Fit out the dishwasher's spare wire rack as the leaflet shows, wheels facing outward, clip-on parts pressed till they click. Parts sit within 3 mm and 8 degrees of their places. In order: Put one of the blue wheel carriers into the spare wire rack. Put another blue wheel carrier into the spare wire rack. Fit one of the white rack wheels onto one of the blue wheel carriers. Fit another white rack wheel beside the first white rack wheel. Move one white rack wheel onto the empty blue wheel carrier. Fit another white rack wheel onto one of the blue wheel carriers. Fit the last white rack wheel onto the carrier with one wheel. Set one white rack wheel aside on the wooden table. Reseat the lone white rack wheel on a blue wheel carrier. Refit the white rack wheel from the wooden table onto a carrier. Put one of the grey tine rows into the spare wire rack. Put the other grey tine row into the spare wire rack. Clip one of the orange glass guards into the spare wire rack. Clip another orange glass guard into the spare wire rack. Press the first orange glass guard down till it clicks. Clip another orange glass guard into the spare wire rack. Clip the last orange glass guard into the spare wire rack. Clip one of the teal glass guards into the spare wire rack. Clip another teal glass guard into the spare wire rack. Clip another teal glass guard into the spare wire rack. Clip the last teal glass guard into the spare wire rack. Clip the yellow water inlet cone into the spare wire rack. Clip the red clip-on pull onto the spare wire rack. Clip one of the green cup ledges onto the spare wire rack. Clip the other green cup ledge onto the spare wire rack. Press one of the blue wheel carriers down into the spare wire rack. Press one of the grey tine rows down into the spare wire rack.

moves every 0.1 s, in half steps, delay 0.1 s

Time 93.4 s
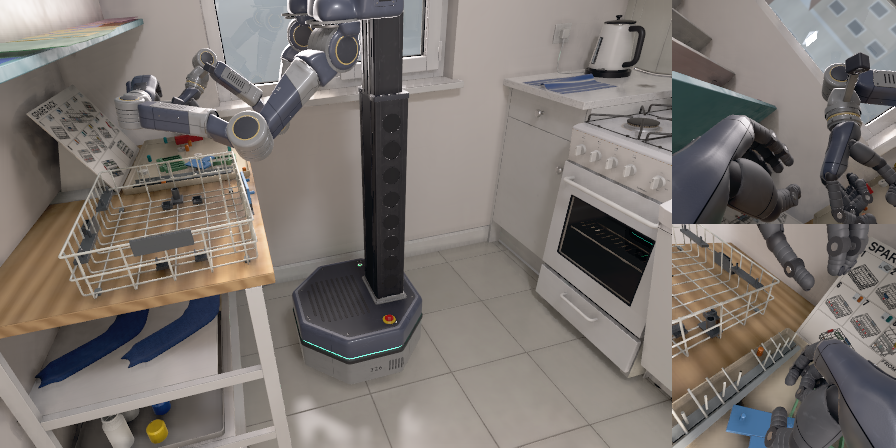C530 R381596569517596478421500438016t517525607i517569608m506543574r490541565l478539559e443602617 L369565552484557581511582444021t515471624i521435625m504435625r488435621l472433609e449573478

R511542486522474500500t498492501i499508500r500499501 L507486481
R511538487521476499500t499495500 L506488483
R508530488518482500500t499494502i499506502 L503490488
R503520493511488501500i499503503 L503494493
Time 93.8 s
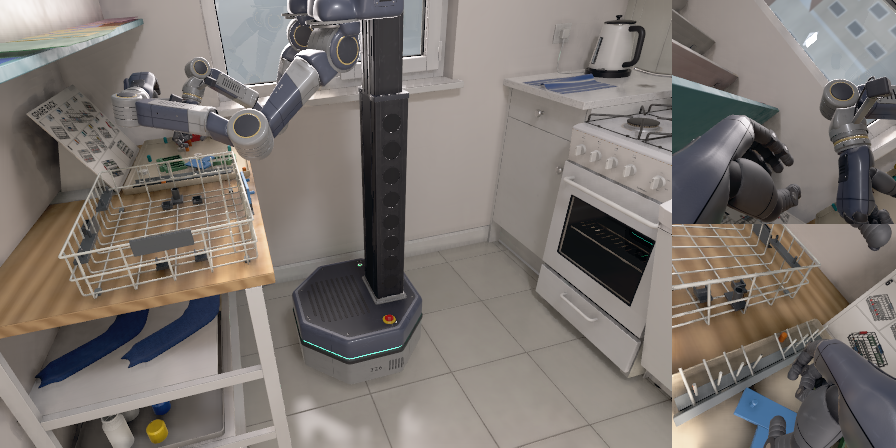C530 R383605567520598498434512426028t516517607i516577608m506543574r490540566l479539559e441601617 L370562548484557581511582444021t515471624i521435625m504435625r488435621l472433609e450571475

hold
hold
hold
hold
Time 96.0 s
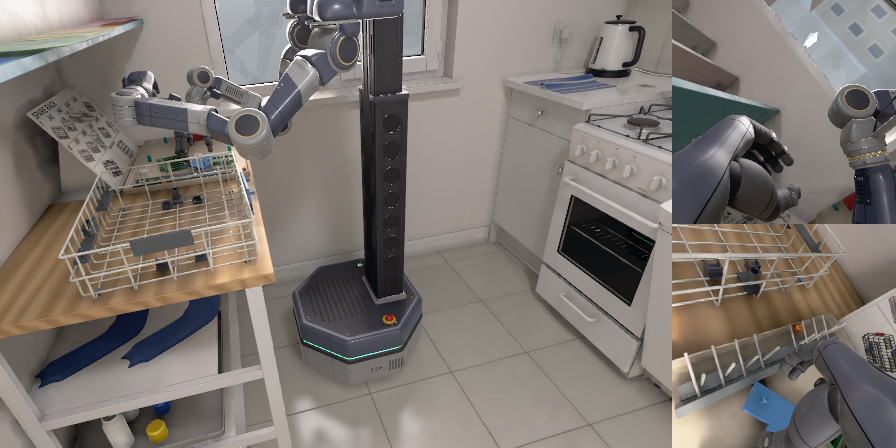C530 R385612565515598509436516425066t515506624i523590626m506586626r490540566l479539559e444602617 L370561547484557581511582444021t515471624i521435625m504435625r488435621l472433609e450571475

R505518504t500503500i500496500m500496500
R505518504t500499500m500499500
R505516503t500505500i500498500m500496499r500500499
R505516503t500502500m500499500r501500500
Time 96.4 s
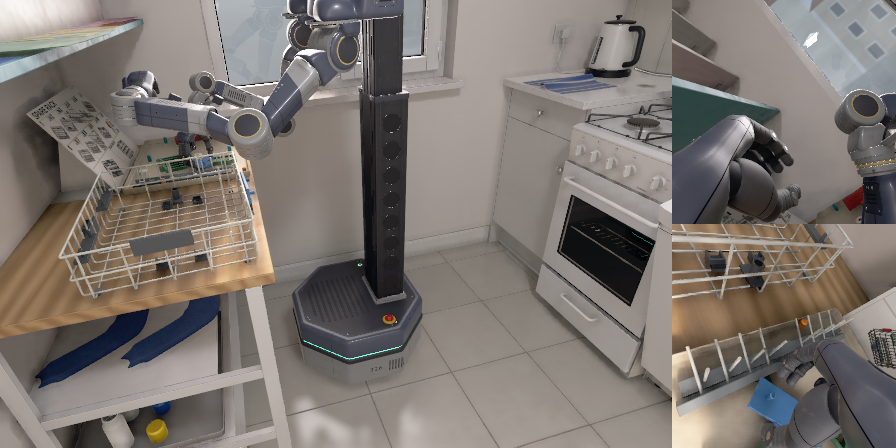C530 R386616566515598509436516425052t515513625i523581626m506579626r490540566l479539559e447603617 L370561547484557581511582444021t515471624i521435625m504435625r488435621l472433609e450571475

R504512502t501505499i500497499m500497499
R504508502t501500500i500499500m500501500r500500501
R504504502t500499500
hold
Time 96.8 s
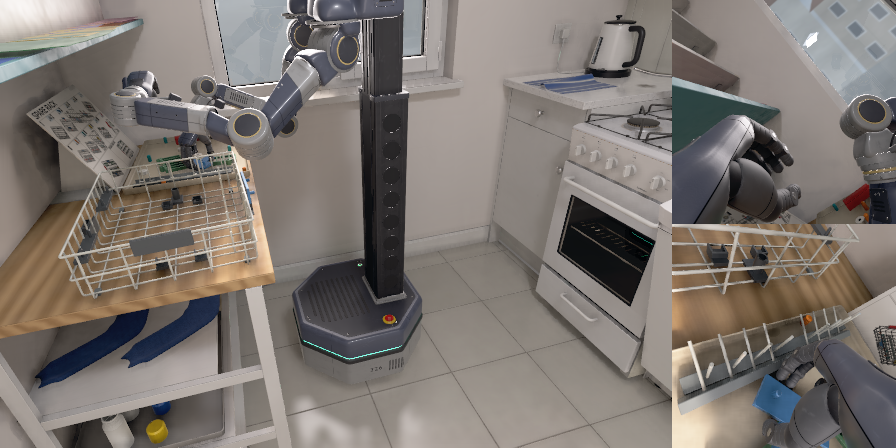C530 R386619566515598509436516425045t515517624i523578625m506577625r490540566l479539559e449604618 L370561547484557581511582444021t515471624i521435625m504435625r488435621l472433609e450571475

hold
R500502500
R500504500t500504500i500496500m500496500
Rt500510500i500495500m500490500
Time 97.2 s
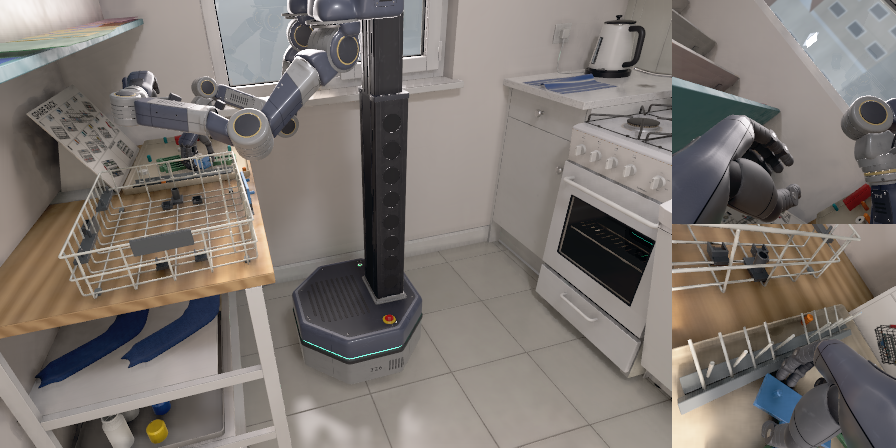C530 R386620566515599509436516425048t515515624i523578626m506578625r490540566l479539559e449604618 L370561547484557581511582444021t515471624i521435625m504435625r488435621l472433609e450571475

Rt500505500i500495500m500495500
Rt500504500i500495500m500495500
Rt500501500i500499500m500499500
Rt500507499i500497499m500496499r500500499l500500499
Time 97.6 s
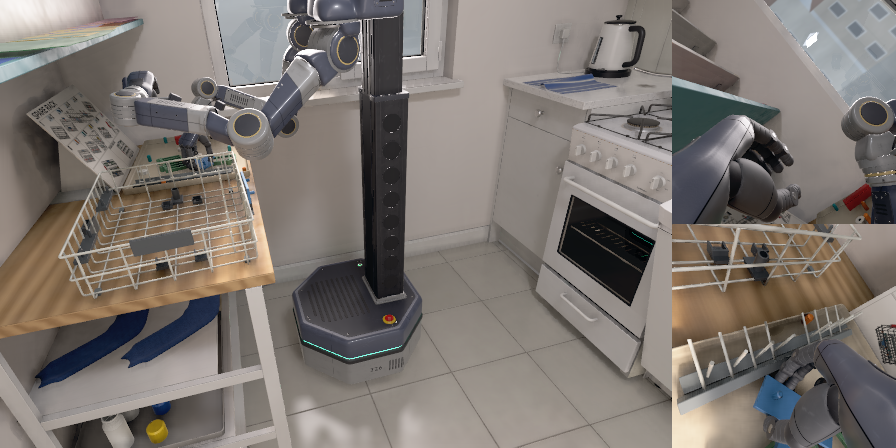C530 R386620566515599509436516425037t515520625i523572626m506573626r490540566l479539559e449604618 L370561547484557581511582444021t515471624i521435625m504435625r488435621l472433609e450571475

Rt501515497i500495499m500494498r500500497l501500497
Rt501519496i499492498m500491497
Rt501517496r500500497l501501497
Rt501518496i499491498m500490497r500500497l501501497
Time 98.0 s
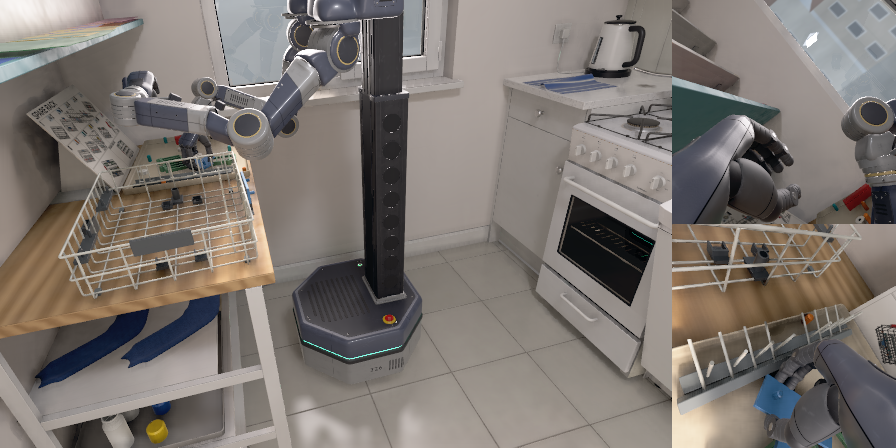C530 R386620566515599509436516425035t515522624i523572625m506572625r490540564l479539557e449604618 L370561547484557581511582444021t515471624i521435625m504435625r488435621l472433609e450571475

Rr500500497
Rr500500497l500500498
hold
Rr500501497l500500498
hold
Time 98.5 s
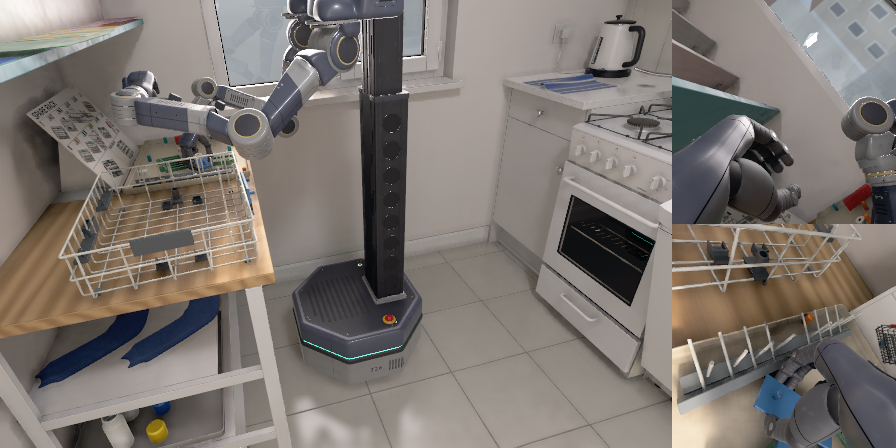C530 R386620566515599509436516425035t515522624i523572625m507572625r490540560l479540554e449604618 L370561547484557581511582444021t515471624i521435625m504435625r488435621l472433609e450571475

hold
R502494501r500501498l500501499
R502490501
R502486501
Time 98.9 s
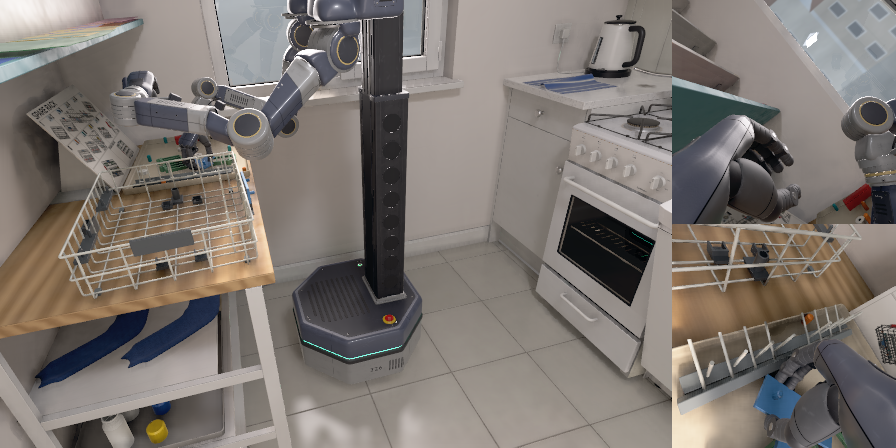C530 R386620566515599509436516425035t515522624i523572625m507572625r490541557l479540552e449604618 L370561547484557581511582444021t515471624i521435625m504435625r488435621l472433609e450571475

R502482501t502518496r499502499l500501499
R502478501
R502478501
R502486501
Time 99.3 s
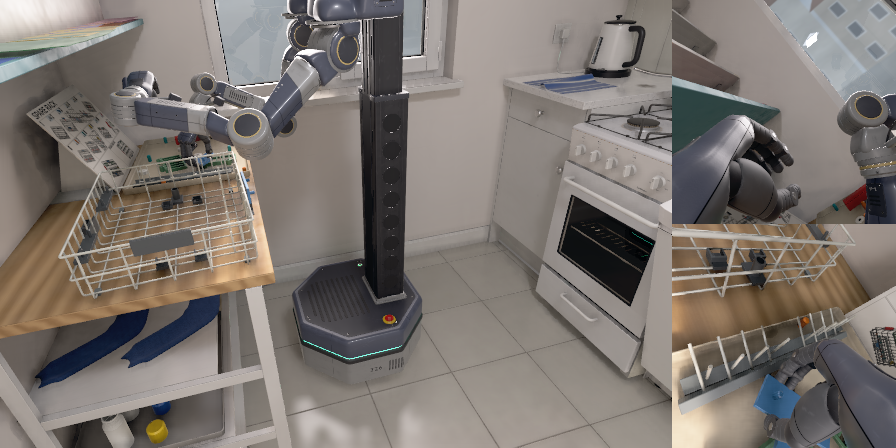C530 R386616566515599509436516425035t516522624i523571625m507572625r490543556l478542551e447604617 L370561547484557581511582444021t515471624i521435625m504435625r488435621l472433609e450571475

hold
hold
R502488505 L507500503
R499474511 L511502505500502500500
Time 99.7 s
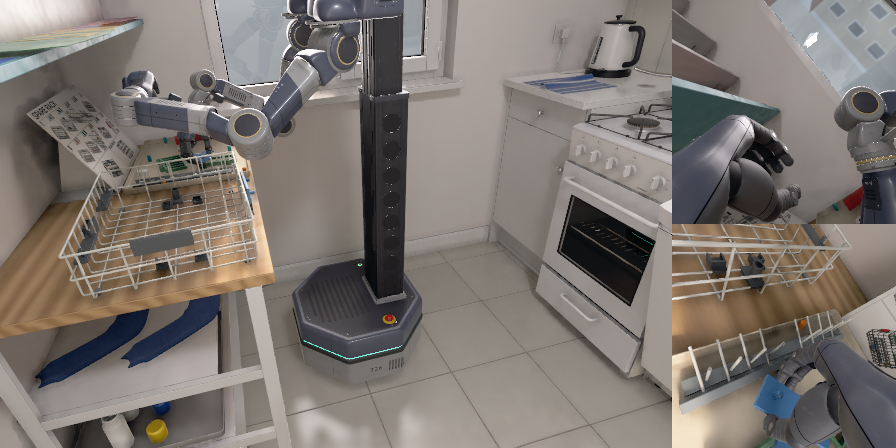C530 R386615566515599509436516425035t516522624i523571625m507572625r490543556l478542551e446603617 L370561547484557581511582444021t515471624i521435625m504435625r488435621l472433609e450571475

R498460514 L517502506500504500500
R498450517 L521504508500506500500
R498446517 L521504508500506500500
R497448516499498502500 L521504508500506500500
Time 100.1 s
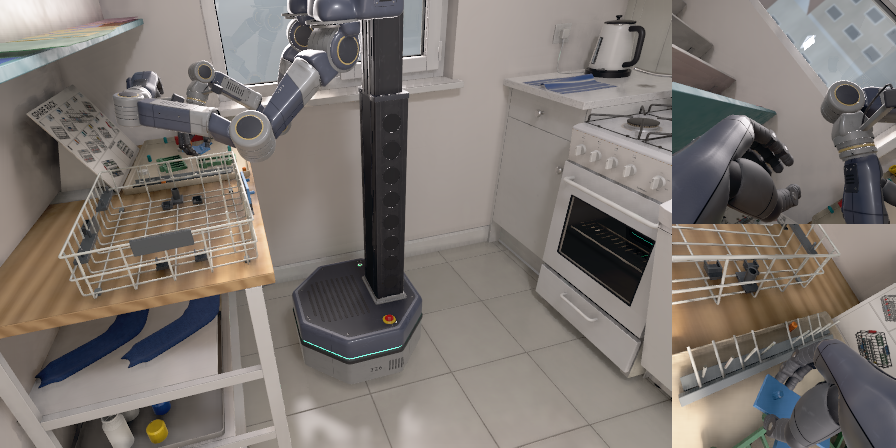C530 R386607569515599509436516425035t516522624i523571625m507572625r490543556l478542551e442602617 L373562548487557581509582444021t515471624i521435625m504435625r488435621l472433609e451572475

R503458512491492505500 L521506508500506500500
R511468510483484507500 L521506508
R514474509480480510500 L522504509500504500500
R514476507479480512500 L522504509500506500500
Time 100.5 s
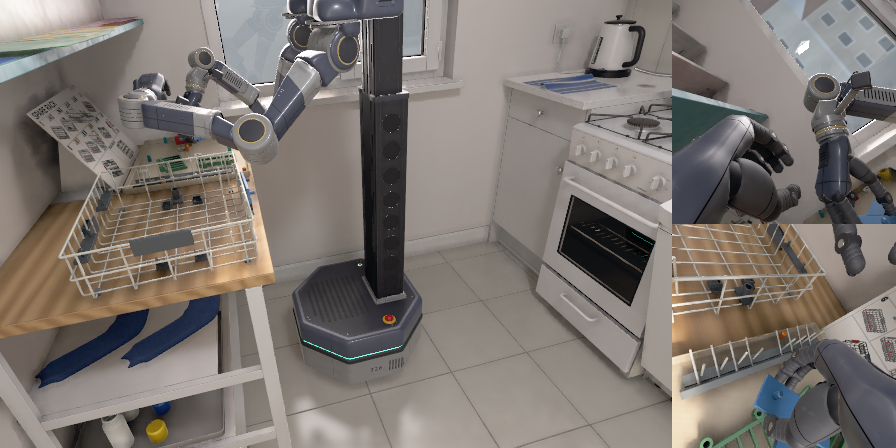C530 R386598571511599503440509421035t516522624i523571625m507572625r490543556l478542551e439600617 L377564550490557582507582444021t515471624i521435625m504435625r488435621l472433609e453574475

R513478506476480513500 L522506509500506500500
R513478506476478513500 L522508509499506502500e504500497
R512478508477478511500 L517508510
R512478508477480511500 L512508512500504500500
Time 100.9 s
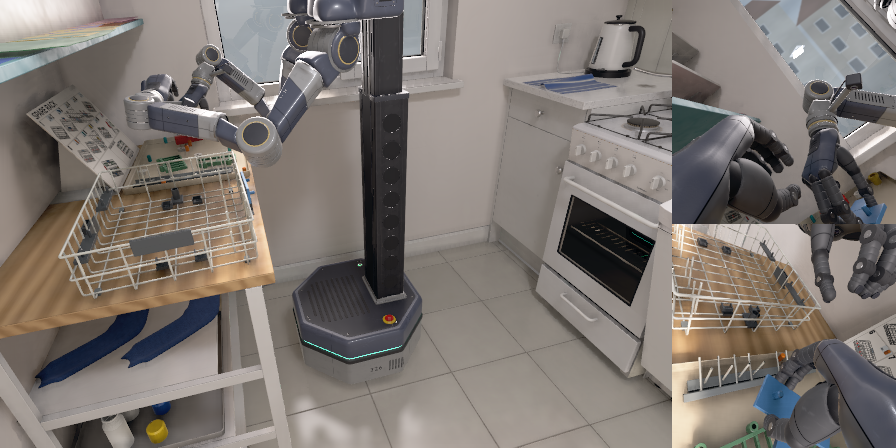C530 R388593572502599487453489412035t516522624i523571625m507572625r490543556l478542551e444602620 L382565551493557582504582443021t515471624i521435625m504435625r488435621l472433609e455575475

R514480507477480511500 L507510517
R514480507477480511500 L504512520
R514478507477478511500 L501512521
R514478509477478511500 L499510520
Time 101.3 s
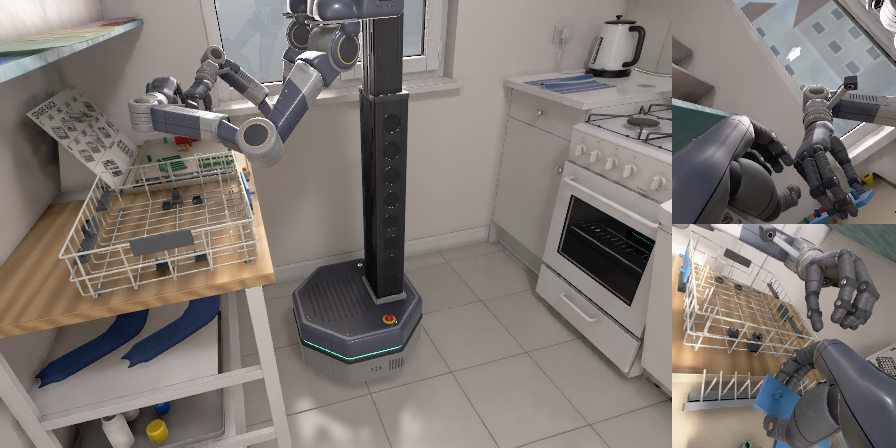C530 R390588573497595470469470410035t516522624i523571625m507572625r490543556l478542551e448604621 L383568555495557582504582443021t515471624i521435625m504435625r488435621l472433609e455576476

R512478508477480511500 L500510518
R512480508477480511500 L500512518
R512480508476478513500 L500512518
R513480506479478512500 L500510518
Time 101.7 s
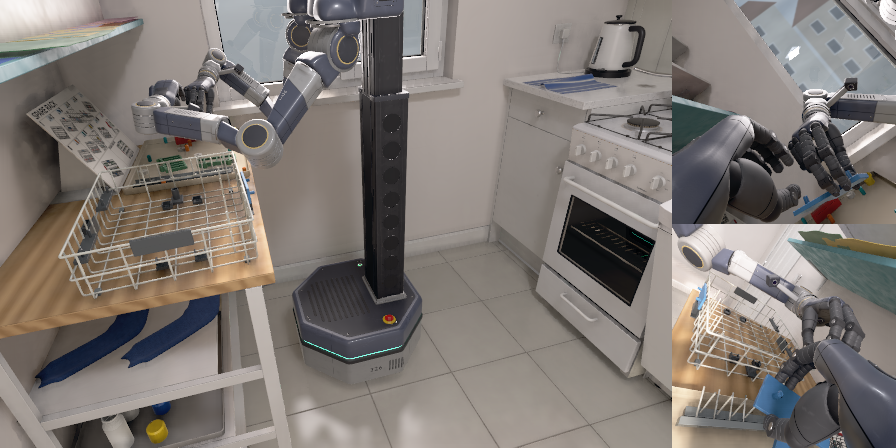C530 R393583574495588453487453413035t516522624i523571625m507572625r490543556l478542551e449604622 L383570559495557582503582443021t515471624i521435625m504435625r488435621l472433609e454578478

R512484503482484509500 L501508516
R508486502486490506500 L502506510
R504492502492494503500 L503502504
hold
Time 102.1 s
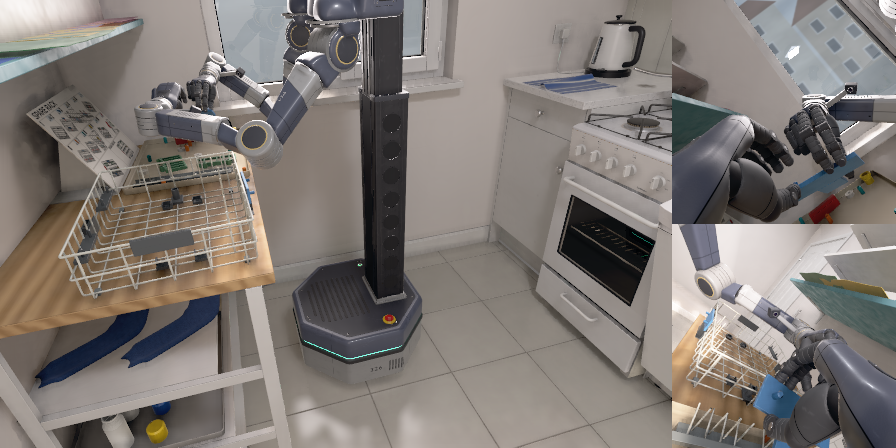C530 R395580574495580440501440420035t516522624i523571625m507572625r490543556l478542551e450604622 L382572562495557582504582443021t515471624i521435625m504435625r488435621l472433609e453579480

Rt500518496i500492499
hold
hold
hold
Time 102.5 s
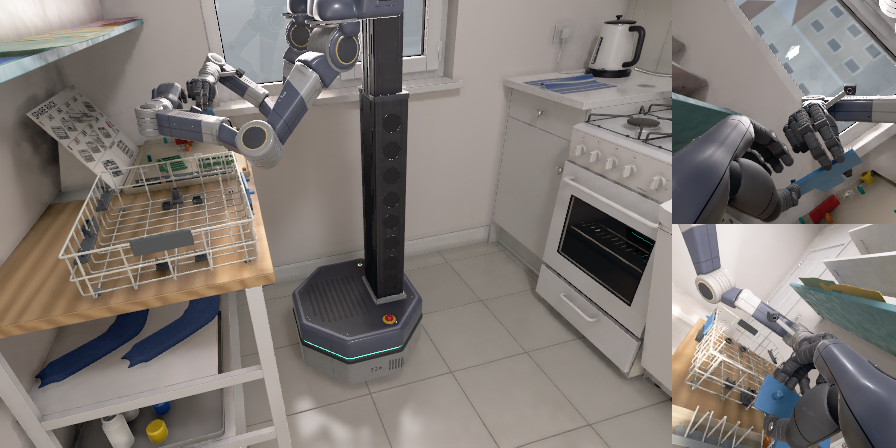C530 R395579574496579439502440420035t516522624i524571625m507572625r490543556l478542551e449604622 L382572562495557582504582443021t515471624i521435625m504435625r488435621l472433609e453579480

R503500499
R504500497
hold
hold
hold
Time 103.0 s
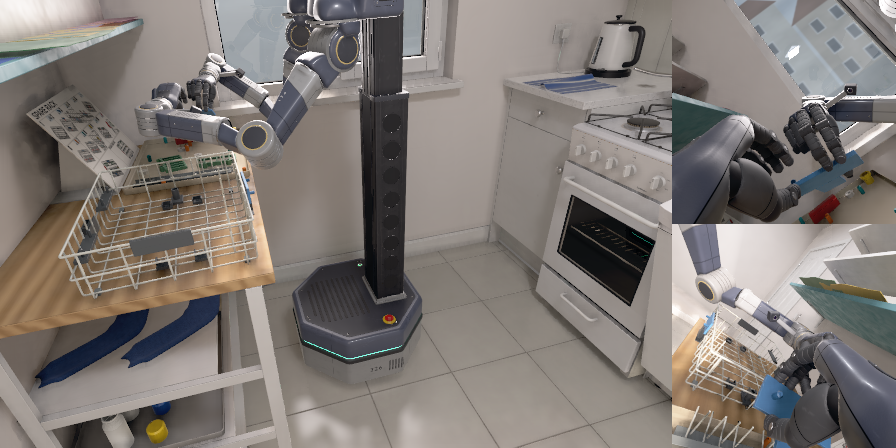C530 R395579574496580440502440420035t515522624i524571625m507572625r490543556l478542551e450604622 L382572562495557582504582443021t515471624i521435625m504435625r488435621l472433609e453579480

L502504505
L502508510
L503512512499500502500
L504514515499502502500
L502514519501502503500e492500507
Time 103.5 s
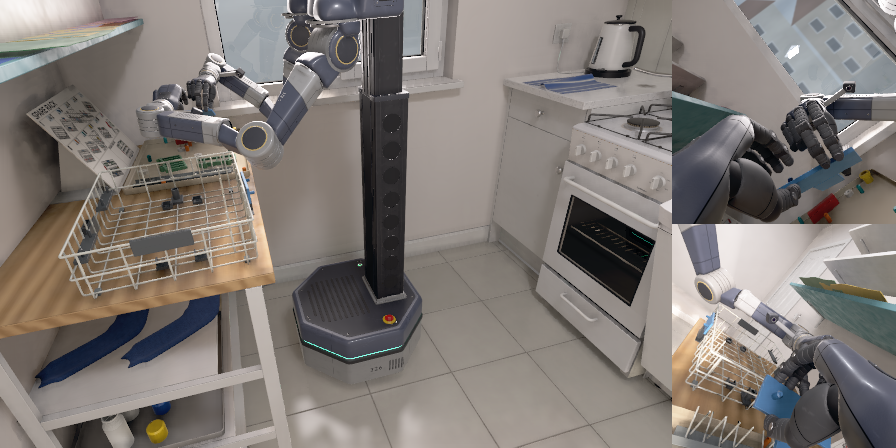C530 R395579574496580440502440420035t515522624i524571625m507572625r490543556l478542551e450604622 L382574564494557582503582443021t515471624i521435625m504435625r488435621l472433609e453579481

L502512519501502503500
L500510513
L500508509499500502500
hold
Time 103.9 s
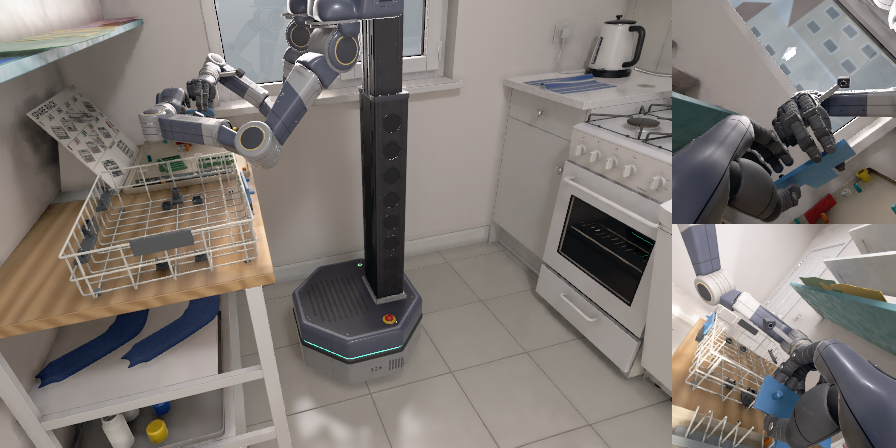C530 R395579574496580440502440420035t515522624i524571625m507572625r490543556l478542551e449604622 L382577567495557582501582443021t515471624i521435625m504435625r488435621l472433609e452580483

hold
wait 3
L504498500
Rt502518495
hold
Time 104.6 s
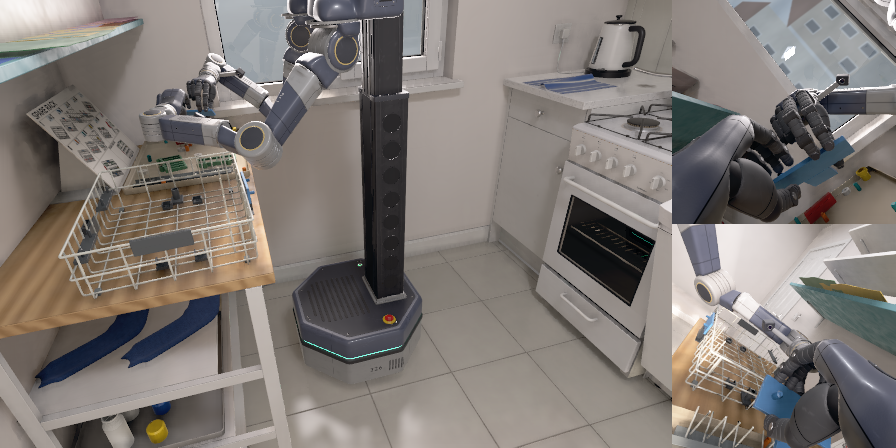C530 R395579574496580440502440420035t515522624i524571625m507572625r490543556l478542551e449604622 L382578568494557582501582443021t515471624i521435625m504435625r488435621l472433609e452580483

L502498501
hold
hold
L503500504
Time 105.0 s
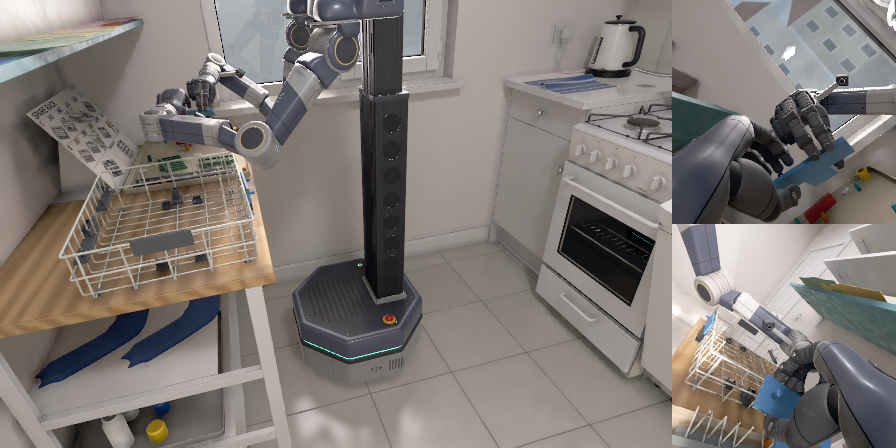C530 R395579574496580440502440420035t516522624i524571626m507572625r490543556l478542551e449604622 L382578568494557582501582443021t515471624i521435625m504435625r488435621l472433609e452580483

L503500508
hold
hold
Lt500496500i500505500m500504500r500504500l501505500
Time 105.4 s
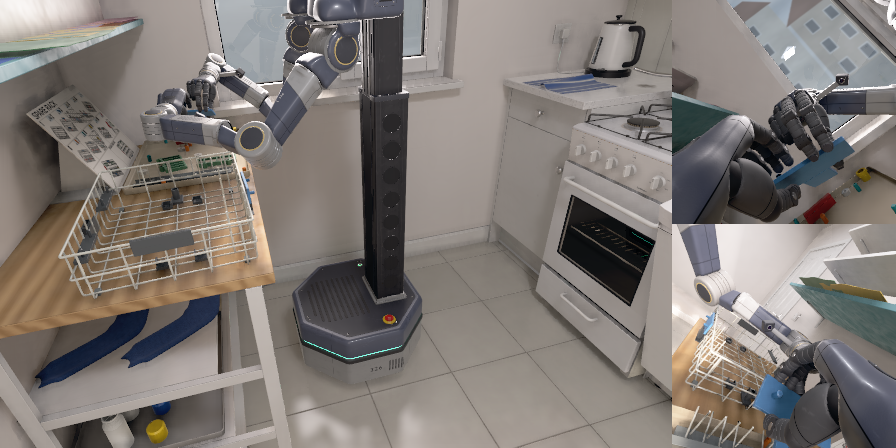C530 R395579574496580440502440420035t516522624i524571626m507572625r490543556l478542551e449604622 L382578569494557582501582443021t515471624i521435625m504435625r488435621l472433609e452580483

Lm500505500r500505500l501506500
Lt500496500i500506500m500505500r500505500l500506500
Lt500497500i500506500m500505500r500505500l500506500
Lt500497500i500506500m500505500r500505500l500506500
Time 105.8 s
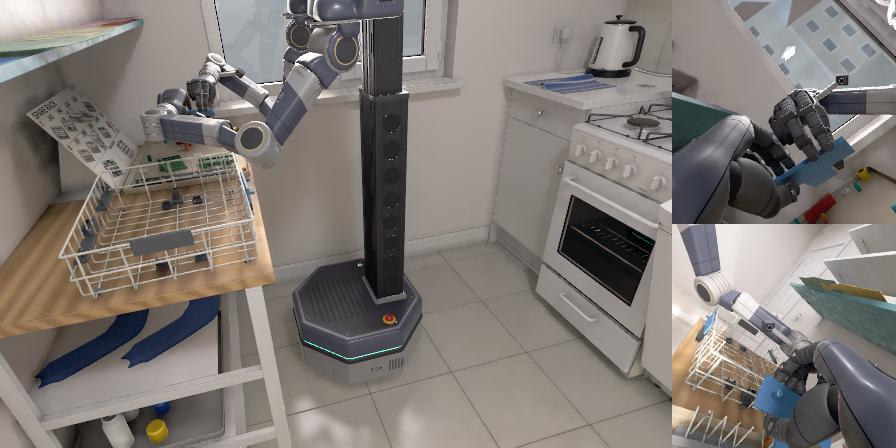C530 R395579574496580440502440420035t516522624i524571626m507572625r490543556l478542551e449604622 L382578569494557582501582443011t515467624i521441626m504440625r488440622l472439610e452580483

Lt500497500i500506500m500505500r500505500l500506500
Lt500496501i500506500m500505500r500505500l500505500
Lt500496500i500502499m500505500r500505500
Lt500496498i500504498m500500499r500506500l500504500
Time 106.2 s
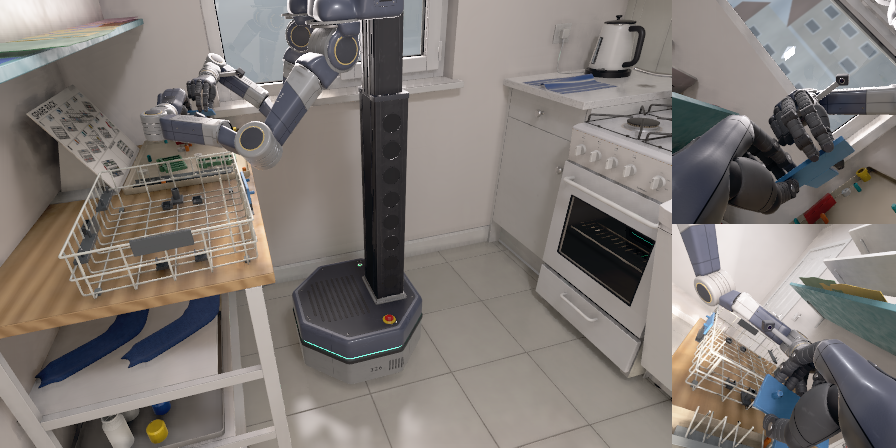C530 R395580574496580440502440420035t517522624i524571626m507571625r490543556l478542551e449604622 L382578569494557582501582443004t515465625i521446626m504446626r488446622l472446610e452580483

Lt501490496i500506497m500501498
Lt502485494i499508497m500502498r500502499
Rt499518496 Lr500503499
Li499508497
hold
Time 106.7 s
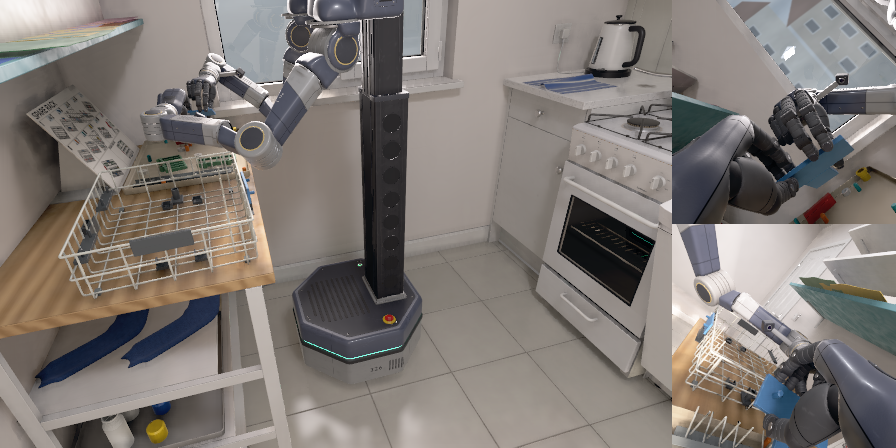C530 R395579574496580440502440420034t516522624i524572626m507572625r490543556l478542551e449604622 L382578569494557582501582443002t515464624i521447625m504447625r487449622l472450610e452580483

Lt501486495m500502499
Lr501504498l500501500
hold
Rt500514497i499494498m499493498
Rt500505499i500498499m500498499
Rt500499500i500501500m500501500
Rt500498500i500502501m500502500
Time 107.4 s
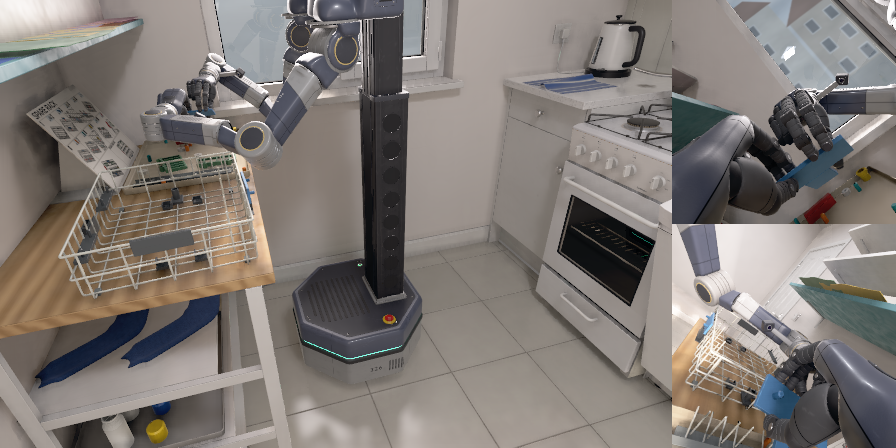C530 R395579574496580440502440420035t516521624i524572625m506572625r490543556l478542551e449604622 L382578569494557582501582443002t515464624i521448625m504447624r487449622l472451610e452580483

Rt500497500i500503500m500503500
Rt500496500i500504500m500504500
Rt499496500i500505500m500504500r500498504l500499504
Rm500503500r500499504l500499503
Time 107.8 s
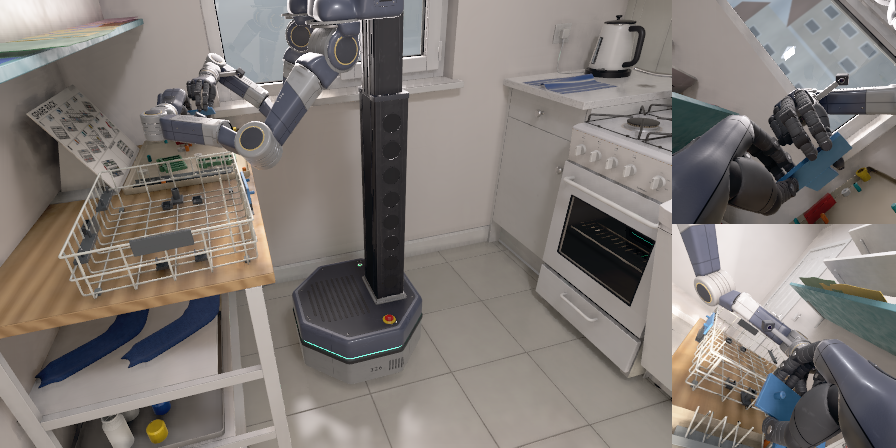C530 R395579574496580440502440420042t516518624i524575625m506575625r490543556l478542551e449604622 L382578569494557582501582443002t515464624i521447626m504447624r487450622l472451610e452580483

Rr500498507l501498505
Rl500500503
Rr500500503l500500503
Rr500500502l500500503
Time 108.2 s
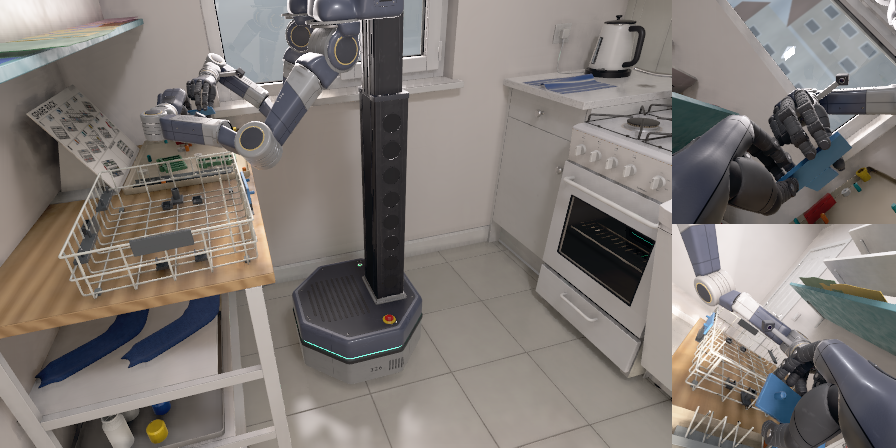C530 R395579574496580440502440420048t515515624i524579626m506578625r490540563l478540556e449604622 L382578569494557582501582443002t515464624i521447626m504448624r487450622l472451610e452580483

R502498501r500500502l500500502
R503490508
R506480516r500500502l501500501
R519468525r500500501l501499501
